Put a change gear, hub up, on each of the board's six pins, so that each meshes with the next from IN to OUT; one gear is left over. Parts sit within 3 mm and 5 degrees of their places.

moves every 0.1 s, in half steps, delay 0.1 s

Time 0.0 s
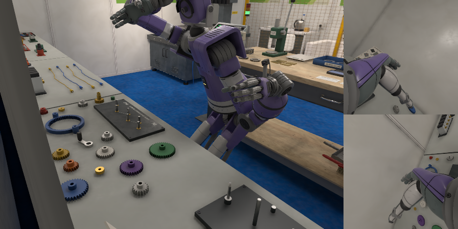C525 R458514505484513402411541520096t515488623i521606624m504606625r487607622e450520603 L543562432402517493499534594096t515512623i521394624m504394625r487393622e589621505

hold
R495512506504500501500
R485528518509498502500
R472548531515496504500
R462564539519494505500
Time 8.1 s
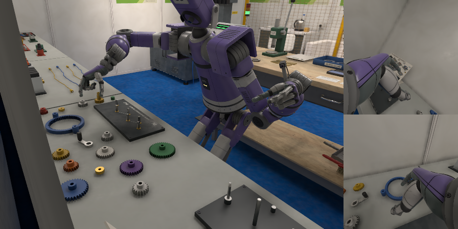C525 R407600523501583444400501499045t515505625i516587626m506543575r490540566e437556625 L563571424408531475486532594043t515494624i516415625m506457575r490460566e605620509

R403518543498514501500t500513500i500489500 L399536470506510482500t500486500i500512500
R404518541500512500500t500510500i500490500 L395532478506510482500t500493500i500507500m500500499r500500499
R407516542500512500500t500507500i500495500e502498506 L395530484506510485500t500503500i499500500
R405516543498514501500t500501500i500496500e500498500 L392530489506508485500t500499500i500501500
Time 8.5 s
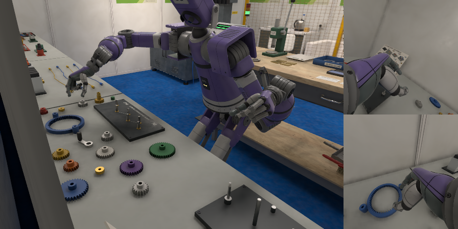C525 R386604532496583444400501509026t515518625i516575626m506543575r490540566e438556628 L541579420411543484497529596027t515483624i516425625m506457574r490460566e603620499

R404516541498514501500t500502500 L392528496506508485500t500497500i500502500
R403518543501514502500t500504499i500493499m500500499 L389528502506508485500m500500501
R406518540501512502500t500501500i499500500 L391526508504508486500t501487498i501513498m500500499
R406518540498512501500t499501500 L392526512504508486500t499500500i499500500m500499500
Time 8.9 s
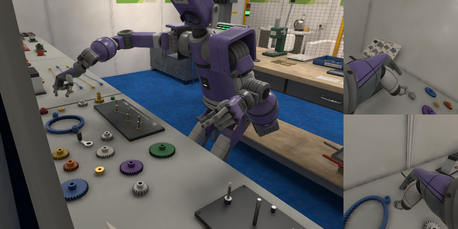C525 R366608541490582444402500518021t515521624i516570625m506543574r490540566e437557625 L518585421416553491506525597020t516478624i516429625m506457574r490460566e596620488

R412520535498512501500t500499500m500500501 L396526519505508488500t499501500r500500501
R421522527500512500500 L396528525507508486500t499505501i499494501m500500501
R438522516500510500500 L398530534506508485500
R460520505500508503500 L403530540506508485500
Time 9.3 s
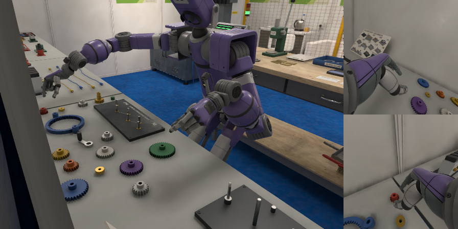C525 R349612547486582445403501525023t515520624i515573626m506543575r490540566e435560618 L497591426421562498514520597023t515480624i515427625m506456574r490460566e585620479

R479516500 L406532553506510485500
L414534559507510484500
L414536559507512481500
R500500500 L411538556507512481500
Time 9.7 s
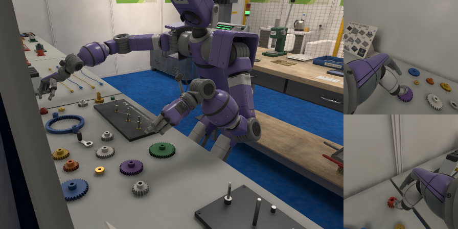C525 R346614547484582445404500527023t515520624i515573626m506543575r490540566e434561616 L478599439430571507523513596023t515480625i515427625m506457574r490460566e571620475

L408540540507512481500
R500500500 L403540527507512481500
L402540517506512482500
L410538511506510485500
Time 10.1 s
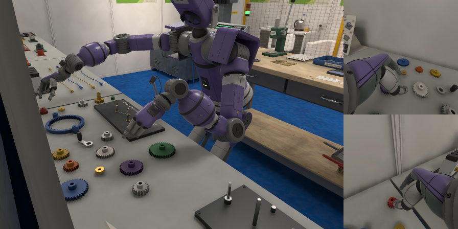C525 R346614547484582445404499527023t515520624i515573626m506543575r490540566e434561616 L458608446442580516533505594023t515480625i515427625m506457574r490460566e553618474

L431532508505508488500
L453526506504506492500
L476518502
L492508499
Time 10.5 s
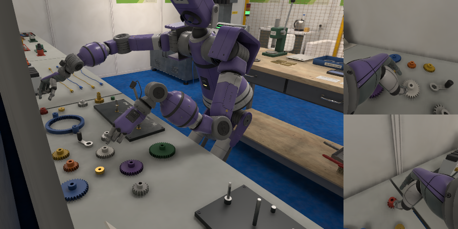C525 R346614547484582445404499527023t515520624i515573626m506543575r490540566e434561616 L447614448448583520537500593023t515480625i515427625m506457574r490460566e544616474

L500502500
hold
L500500500
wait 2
L490516503
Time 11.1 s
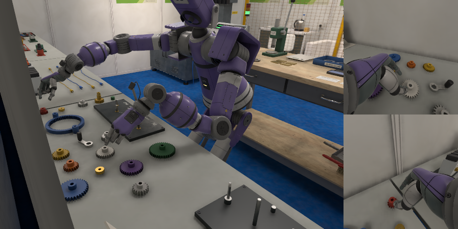C525 R346614547484582445404499527023t515520624i515573626m506543575r490540566e434561616 L447614448448583520537500593023t515480625i515427625m506457574r490460566e544616474

L481532508t500498500i500501500
L473540512t501494499i501505499m500500499r500500499
L473542512t500498500i500502500m500500501
L476536509m500500501
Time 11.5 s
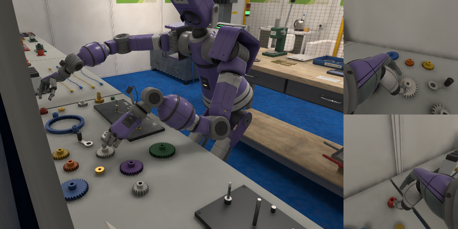C525 R346614547484582445404499527023t515520624i515573626m506543575r490540566e434561616 L443621450448583520537500593018t515477624i516430625m506457574r490460566e542618477

L482526507500500500500t500499500i499501500m500500501
L491514505t500496500i500505500
L496506501t500495500i500505500r500500501
Lt500496500i500505500
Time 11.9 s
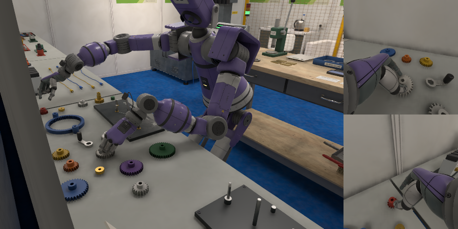C525 R346614547484582445404499527023t515520624i515573626m506543575r490540566e434561616 L440625451448583521537500593015t515475624i515432625m506457575r490460566e541619479

L500500500t500496500i500505500
Lt500496500i500505500
Lt500498500i500501500
L500496500t500496498i500505498m500500499r500500499
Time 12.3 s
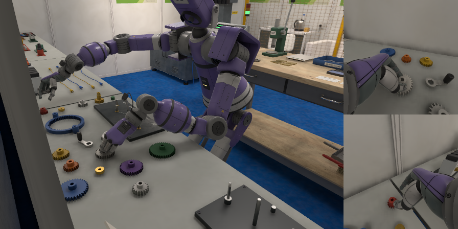C525 R346614547484582445404499527023t515520624i515573626m506543575r490540566e434561616 L440626451448583520537500593011t515472625i515435626m506457575r490460566e541619479

L500476500t501490497i502511497m500500497r500500497
L503452503500506500500t501486496i502515496
L511432519500518500500i502513496m500500497r500500497
L522428539500528500500t501485496i502514496m500500497r500500497
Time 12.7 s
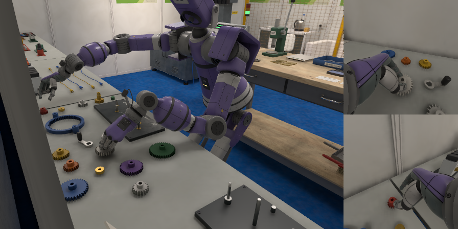C525 R346614547484582445404499527023t515520624i515573626m506543575r490540566e434561616 L440619452449583522540500592009t515471624i515437625m506457572r490460564e540617477

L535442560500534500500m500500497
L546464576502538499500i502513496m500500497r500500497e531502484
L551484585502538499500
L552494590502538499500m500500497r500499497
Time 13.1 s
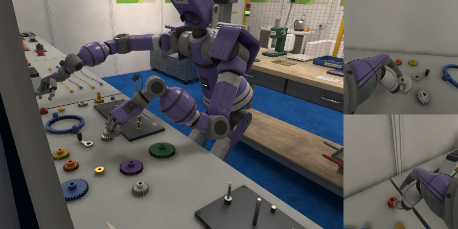C525 R346614547484582445404500527023t515520624i515573626m506543575r490540566e434561616 L449608466456583534561500579009t515471624i515437626m506456569r490459560e545617474

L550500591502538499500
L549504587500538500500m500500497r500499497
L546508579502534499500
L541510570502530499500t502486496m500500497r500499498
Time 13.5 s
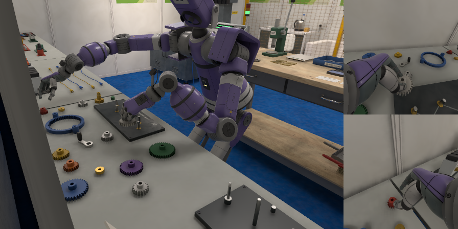C525 R346614547484582445404499527023t515520624i515573626m506543575r490540566e434561616 L460608484466583544580501560009t515471624i515437626m507456565r490458557e553620475

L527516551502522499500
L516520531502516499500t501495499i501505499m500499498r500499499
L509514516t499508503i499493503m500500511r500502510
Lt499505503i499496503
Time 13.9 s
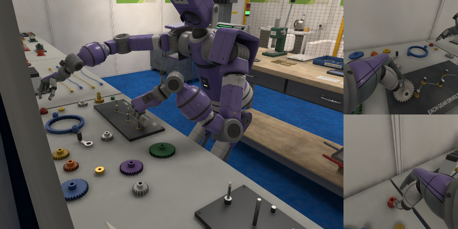C525 R346614547484582445404499527023t515520624i515573626m506543575r490540566e434561616 L466611494473583549588500548000t516459621i517448623m507456563r490457556e557621477

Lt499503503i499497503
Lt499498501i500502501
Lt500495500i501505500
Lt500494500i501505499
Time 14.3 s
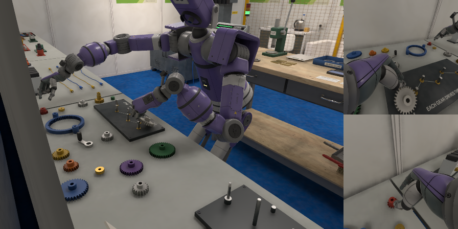C525 R346614547484582445404499527023t515520624i515573626m506543575r490540566e434561616 L466612494474583549588500548000t515463625i516445626m507456574r490460566e557621477

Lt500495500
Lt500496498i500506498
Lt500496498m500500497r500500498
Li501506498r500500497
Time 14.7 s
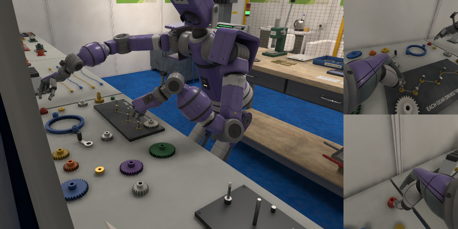C525 R346614547484582445404499527023t515520624i515573626m506543575r490540566e434561616 L466612494474583549588500548000t515459624i516448626m507456574r490460566e557621477

L502500499500502500500i501505499
L512496498500508500500t500501500i500499500r500500499
L525492495500514500500t500512501i499487501m500500502r500500502
L539490491500522500500t500518500i498479500m500500503r500500503
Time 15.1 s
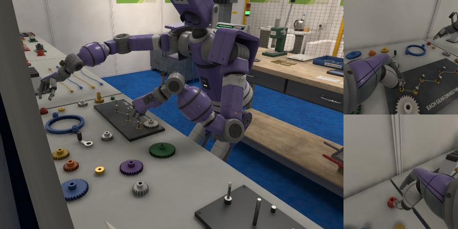C525 R346614547484582445404499527023t515520624i515573626m506543575r490540566e434561616 L468611494475583550590500544000t515461624i517448626m507456571r490460563e559620475

L549488490500528500500t500517500
L547490494500528500500
L540496498500524500500
L525506502500518500500
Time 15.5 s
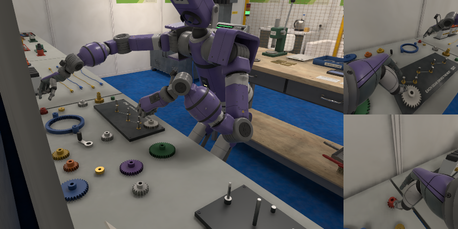C525 R346614547484582445404499527023t515520624i515573626m506543575r490540566e434561616 L477609492485583553596500527022t515479624i515428626m507456574r490460566e567617470

L514512507500512500500
L505510506500508500500
hold
hold
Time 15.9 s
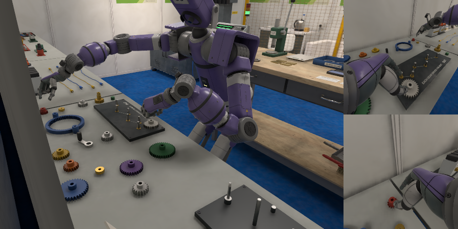C525 R346614547484582445404499527023t515520624i515573626m506543575r490540566e434561616 L480611493489583554598500519023t515480624i515427626m507456574r490460566e569617470

hold
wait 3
L496514511
L494530521t500498500i500502500
L492540528
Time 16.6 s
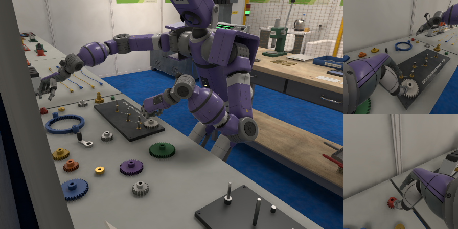C525 R346614547484582445404499527023t515520624i515573626m506543575r490540566e434561616 L480613495489583555598500519023t515480624i515427626m507456574r490460566e569618472

L491540526
L494536524
L496526517t500497500i500504500
L498516510t500495500i500506500
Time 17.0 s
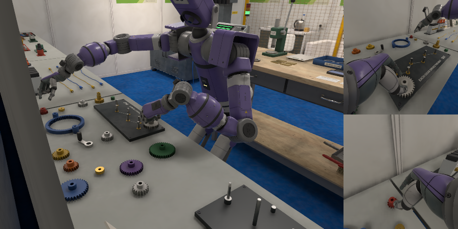C525 R346614547484582445404499527023t515520624i515573626m506543575r490540566e434561616 L478620500489583554598500519020t515478624i515429626m507456574r490460566e571621477

Lt500495500i500506500
L498502501t500495500i500507500
Lt500495500i501507500
L500500500t500500499i501505500
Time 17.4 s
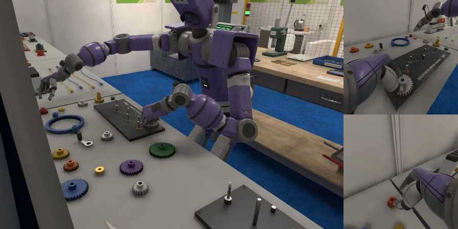C525 R346614547484582445404499527023t515520624i515573626m506543575r490540566e434561616 L478622501489583554598500519012t515473625i515436626m507456574r490460566e571622477

Lt500494499i501506498m500500499
L500496500t501489497i502511496m500500497r500500497
L500476500500498500500t502483496i502514495
L499454498500494500500m500500497r500500497
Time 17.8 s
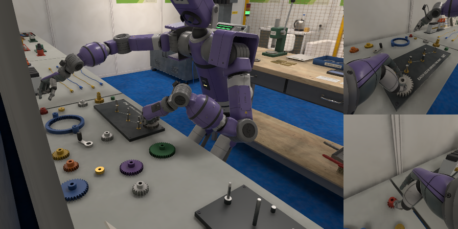C525 R346614547484582445404499527023t515520624i515573626m506543575r490540566e434561616 L478621501489583554598500519010t515473625i516438626m507456573r490460564e570621477

L485436492500482500500i502514495m500500497r500500497
L469436482500472500500m500500497
L454460473500468500500m500500497r500500497
L449488470500470500500
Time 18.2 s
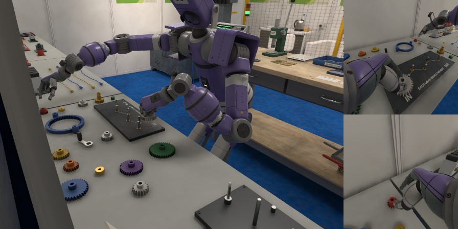C525 R346614547484582445404499527023t515520624i515573626m506543575r490540566e434561616 L473609498481583552594500534010t515472625i516439625m507456569r490459561e560620474

L461512478500478500500m500500497r500499497
L477520488500484500500
L491516495t502484495m500500497r500499498
hold
